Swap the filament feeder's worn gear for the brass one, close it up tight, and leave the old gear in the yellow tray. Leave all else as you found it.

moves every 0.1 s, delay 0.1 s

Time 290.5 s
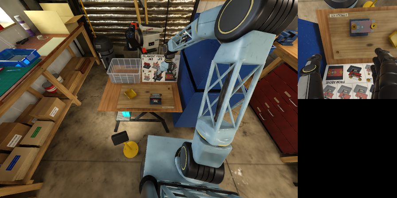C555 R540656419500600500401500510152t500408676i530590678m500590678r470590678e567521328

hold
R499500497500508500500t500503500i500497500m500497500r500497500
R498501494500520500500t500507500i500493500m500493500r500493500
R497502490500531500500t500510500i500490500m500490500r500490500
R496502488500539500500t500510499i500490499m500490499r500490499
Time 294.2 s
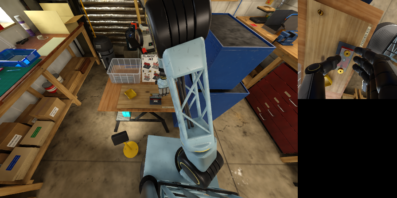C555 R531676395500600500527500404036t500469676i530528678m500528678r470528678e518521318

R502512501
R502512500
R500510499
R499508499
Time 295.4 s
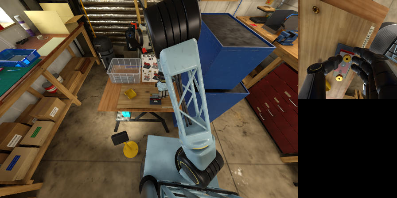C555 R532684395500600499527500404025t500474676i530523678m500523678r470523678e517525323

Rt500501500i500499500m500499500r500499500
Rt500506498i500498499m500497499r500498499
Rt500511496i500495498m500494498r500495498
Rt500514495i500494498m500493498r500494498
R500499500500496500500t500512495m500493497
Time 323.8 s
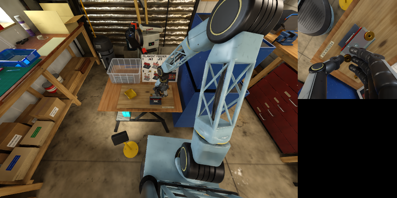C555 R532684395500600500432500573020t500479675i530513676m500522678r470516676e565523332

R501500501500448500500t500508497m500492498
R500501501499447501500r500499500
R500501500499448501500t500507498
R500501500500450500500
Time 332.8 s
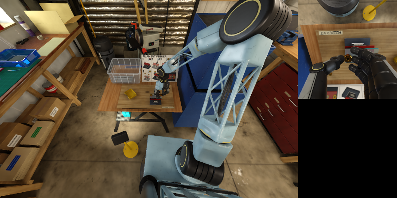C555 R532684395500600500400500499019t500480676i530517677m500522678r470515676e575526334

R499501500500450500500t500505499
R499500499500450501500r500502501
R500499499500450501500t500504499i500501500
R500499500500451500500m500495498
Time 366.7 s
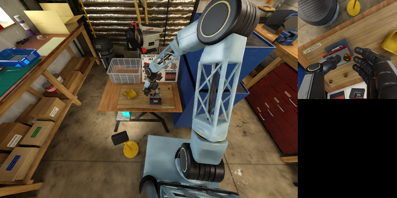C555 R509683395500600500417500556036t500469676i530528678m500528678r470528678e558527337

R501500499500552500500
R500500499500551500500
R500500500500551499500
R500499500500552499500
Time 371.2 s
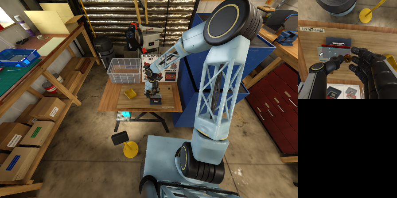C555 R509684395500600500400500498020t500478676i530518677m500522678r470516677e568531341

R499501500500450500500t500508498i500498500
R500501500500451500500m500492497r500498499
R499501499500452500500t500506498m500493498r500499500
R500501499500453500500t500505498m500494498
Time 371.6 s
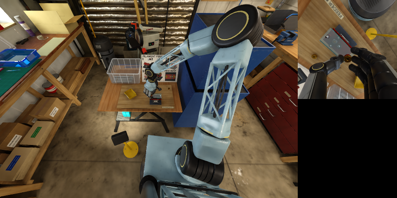C555 R509684395500600500434500425020t500479676i530517677m500522678r470515677e578536345

R500501499500453500500t500504499i500501500r500501501e525519510
R500501499499453500500t500503499m500495498
R500501499499455500500t500503499i500502500r500502500
R499501499500470500500m500496499
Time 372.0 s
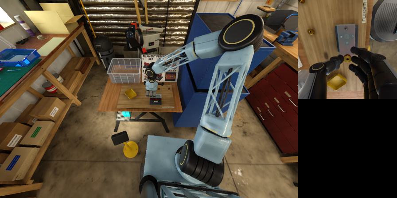C555 R509684395500600500498500400020t500478676i530517677m500521678r470516677e588544349

R500501499500488501500m500495499r500501500
Rt500506498i500499500m500494498r500499500
Rt500508498i500497500m500493498r500498500
Rt500507498i500498500m500494499
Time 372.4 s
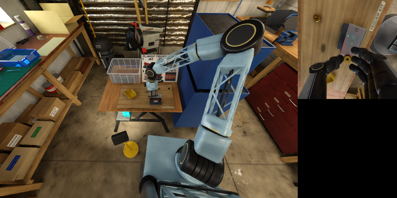C555 R509684395500600500525500403020t500478676i530519677m500521678r470517677e592547350

R500500499t500502500i500501500m500498500r500500499
Rt500499500m500501500r500502500
Rt500499500i500503500
Rt500499500m500501500r500503501
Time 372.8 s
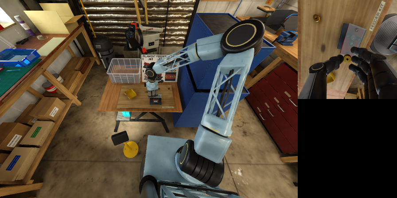C555 R509684395500600500525500403022t500477676i530518677m500522678r470516677e592546350

Rt500499500i500502500m500501500
Rt500497500i500504500m500503500r500504500
Rt500493499i500507500m500507500r500508500
Rt500493499i500507500r500509500
Rt500496500i500505501m500503500
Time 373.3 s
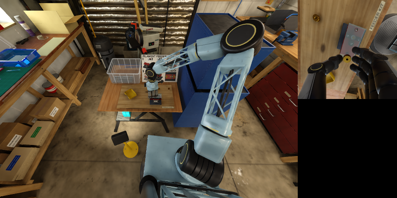C555 R509684395500600500525500403029t500473676i530523677m500525678r470521677e592547350

hold
hold
Ri500501500
R500498500
R500497500500502500500
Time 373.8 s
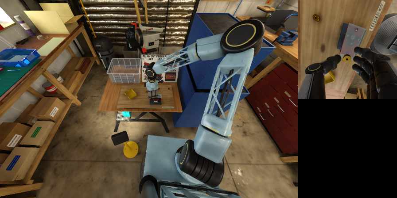C555 R509684395500600500525500403036t500469676i530528678m500528678r470528678e592547350

R500497500500518499500
R500499500500536499500r500501501
R499500500500545500500
R500500500500547500500e481485492
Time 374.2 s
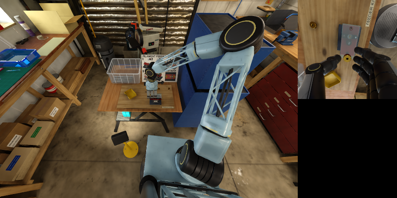C555 R509683395500600500507500400036t500469676i530528678m500528678r470528678e588543349

R501499500500547500500
R500499500500547500500
R499500500500548500500
R500500500500549500500
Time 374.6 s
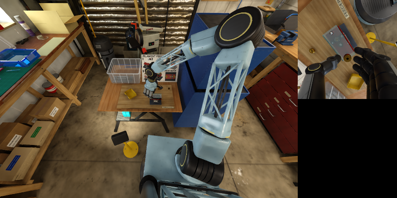C555 R509683395500600500434500425036t500469676i530528678m500528678r470529678e579536345

R501500500500549500500
R501499499500549500500
R500499500500549500500e479490492
R500499500500549499500
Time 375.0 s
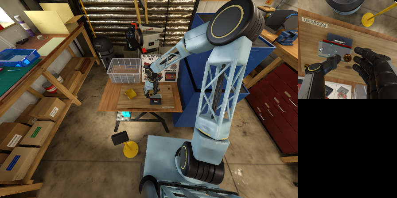C555 R509683395500600500401500489036t500469676i530528678m500528678r470529679e568530340

R501500500500549500500
R500500500500550500500
R500499500500551500500
R500500500500552500500
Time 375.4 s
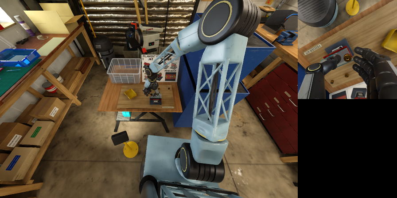C555 R510683395500600500414500551036t500469676i530529678m500528678r470529679e559527337

R500500499500552500500
R500499500500551500500
R500499500500551500500
R501500500500552499500e480497493
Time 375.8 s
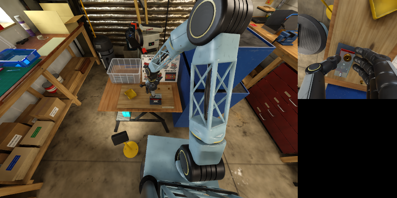C555 R509683395500600500484500599036t500469676i530529678m500528678r470529679e548524333

R501500500500552499500
R500500500500552500500
R500500499500551500500
R500500500500551500500
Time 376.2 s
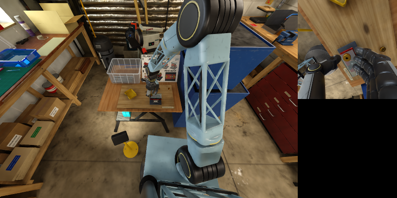C555 R509683395500600500559500581036t500469676i530529678m500528678r470529679e540523330

R500500500500552500500
R500500500500552499500
R500501500500551499500
R499502500500551499500
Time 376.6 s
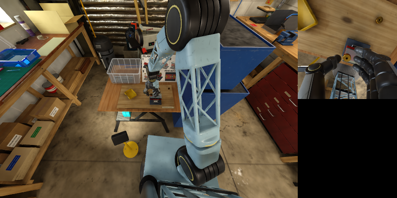C555 R509683395500600499599500517036t500469676i530529678m500528678r470529679e530523327

R500502500500548500500t500503500i500498500m500498500r500497500
R500501500500530500500t500506500i500495500m500494500r500494500
R501500500500511499500r500494500
R500500500t500506500i500495500m500494500r500494500
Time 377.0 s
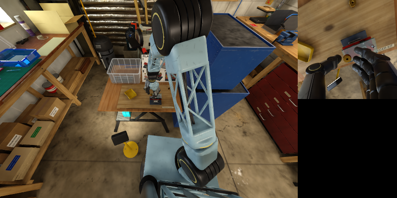C555 R509684395499600499589500454032t500471676i530527678m500526678r470526679e522524324

Rt500505500i500495500m500495500r500495500
Rt500501500i500499500m500499500r500499500
Rt500505498i500499499m500497499r500498499
Rt500509496i500497499m500495498r500496498
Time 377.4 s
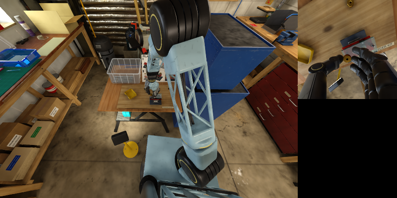C555 R509684395500600499588499453023t500476676i530522678m500522679r470520678e521524324

R501500500500496500500t500513495i500495498m500493497r500494497
R501500500500478500500
R501500499500459501500i500497499m500493498r500497499
R502500499500450501500m500492498e527497508
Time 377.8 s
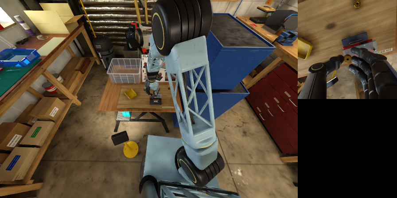C555 R509684395500600500596499473020t500479675i530517676m500521678r470515676e522524325

R502500500500447500500
R502500500500447500500
R502500499500447501500
R503500500500447501500r500499500
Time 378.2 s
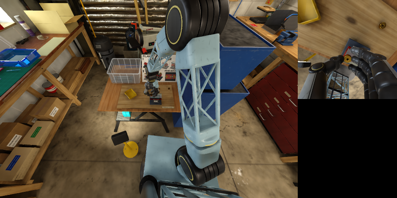C555 R509684395501600500588500548019t500479675i530516676m500521678r470514676e532523328

R502500500500447500500m500491497
R502500500500447500500
R502500501500448501500i500499500
R502500501500448501500e528504510
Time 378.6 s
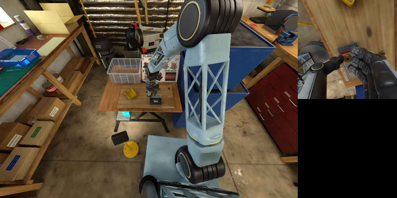C555 R509684395500600500529500596019t500479675i530516676m500521678r470513676e541523331

R501500501500447500500
R501500501500447500500
R500500501499447500500
R501501501499447500500
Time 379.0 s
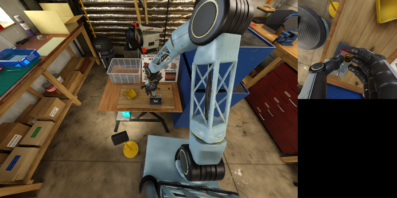C555 R509684395500600500453500588019t500479675i530515676m500522678r470513676e551525335

R500500501500448501500
R500500501500449501500
R500501501500449500500e527511511
R500500501500450500500t500509497m500490497
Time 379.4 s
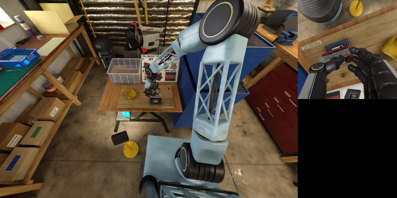C555 R509684395500600500405500530019t500480675i530515676m500522678r470513676e561528338

R500500500500451500500
R499500500500451500500
R499500500500451500500
R499500499499451500500
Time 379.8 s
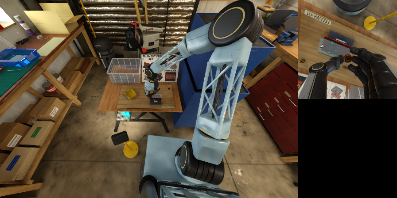C555 R509683395500600500409500458019t500480675i530515676m500522678r470513676e572533342

R499500499499452500500t500507498r500500501
R500499500500453500500i500501501e526516510
R500498499500453501500
R500497499500453501500t500506498r500501500
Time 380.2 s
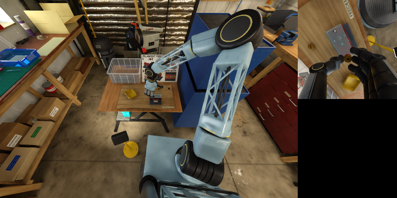C555 R509683395500600500459500409019t500480675i530516676m500522678r470513676e582539347

R500497499500454500500m500492498
R500496499500458500500t500505499i500501500
R500495500500474500500t500504499m500493498r500501501
R501494500500491500500t500503499m500492497
